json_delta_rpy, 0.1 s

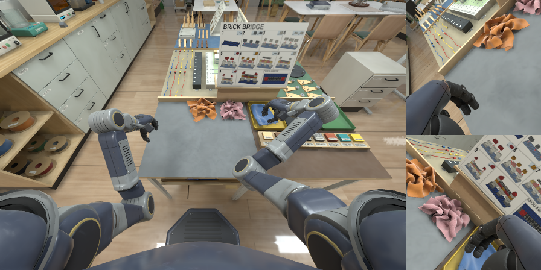R 556 -313 161, 18 6 -98, 94 29 19, 24, tips 15 28 124, 24 66 125, 7 67 125, -10 40 66, -22 39 59. L 470 236 143, 0 1 -100, -98 20 0, 55, tips 15 -12 124, 24 -82 125, 6 -82 125, -10 -40 66, -21 -40 59. Base. Head 0 54. Camera 106 -1 643, 58 0 -81, 0 -100 0

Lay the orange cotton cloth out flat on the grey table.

{"right": {"position": {"x": 6.9, "y": 15.6, "z": -1.5}, "rotation": {"roll": -0.3, "pitch": 1.1, "yaw": -0.3}, "ring": {"ring_x": -1.0, "ring_y": 0.0, "ring_z": 0.8}}}
